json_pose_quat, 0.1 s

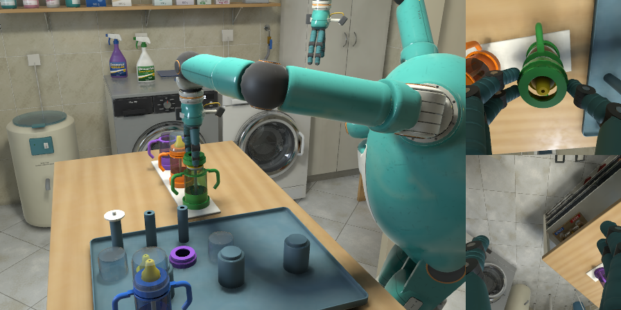R 336 -284 338, 0 0 -100, 0 100 0, 126, tips 0 -75 146, 12 74 147, -12 74 147. L 554 220 147, -1 1 -100, -51 86 1, 52, tips 0 35 145, 12 -35 147, -12 -34 147. Base. Camera 87 1192 580, 32 -87 -37, -94 -35 0
{"right": {"position": [0.336, -0.284, 0.338], "rotation": [0.002, 0.000, 1.000, 0.000], "gripper": 0.126, "thumb": [0.000, -0.075, 0.146], "index": [0.012, 0.074, 0.147], "middle": [-0.012, 0.074, 0.147]}, "left": {"position": [0.554, 0.220, 0.147], "rotation": [0.004, 0.265, -0.964, -0.005], "gripper": 0.052, "thumb": [0.000, 0.035, 0.145], "index": [0.012, -0.035, 0.147], "middle": [-0.012, -0.034, 0.147]}, "base": [0.000, 0.000, 0.000]}

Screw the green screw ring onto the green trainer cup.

{"left": {"position": [0.554, 0.220, 0.145], "rotation": [0.004, 0.264, -0.964, -0.004], "gripper": 0.037, "thumb": [0.000, 0.013, 0.139], "index": [0.012, -0.016, 0.143], "middle": [-0.012, -0.016, 0.143]}}
